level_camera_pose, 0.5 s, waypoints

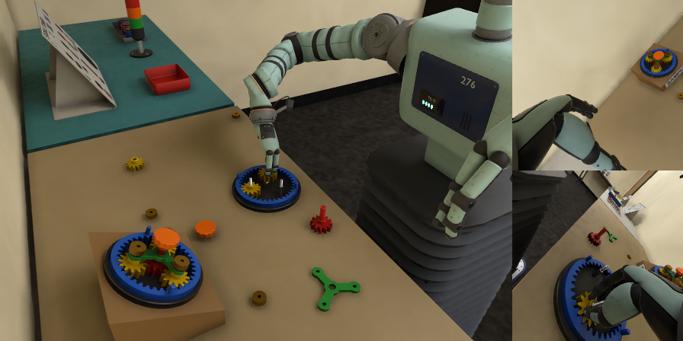R 33 587 802, -4 100 -1, 16 0 -99, 9, tips 13 29 104, 18 49 105, 3 52 105. L 213 246 279, 0 100 0, 90 0 44, 81, tips 13 10 103, 18 -89 104, 3 -90 105. Base. Camera 620, 0 60 80, 100 0 0
R508647450496600499516500401009t500500500i500500500m500500500 L553562320500600500590500544081t500500500i500500500m500500500 B500500500

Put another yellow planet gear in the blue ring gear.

R508647450496600499516500401013t500498500i500502500m500502500
